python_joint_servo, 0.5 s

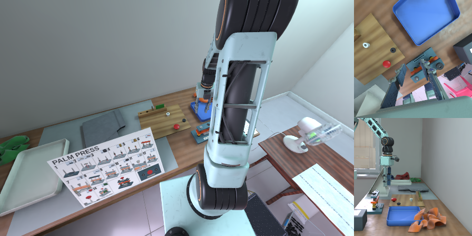R joints 13 25 -6 110 3 46 -10, 462 -140 189, -1 -1 -100, -18 -98 1, 47. Torso joints 406. Base. Camera -6 119 736, 62 -13 -78, -21 -98 0
arm.servo_j([0.218, 0.442, -0.109, 1.913, 0.054, 0.798, -0.176])
arm.gripper.move(0.047)
torso.move(0.406)
base.move(0.000, 0.000, 0.000)

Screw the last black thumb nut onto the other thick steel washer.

arm.servo_j([0.223, 0.482, -0.014, 1.874, -0.007, 0.794, -0.432])
arm.gripper.move(0.041)
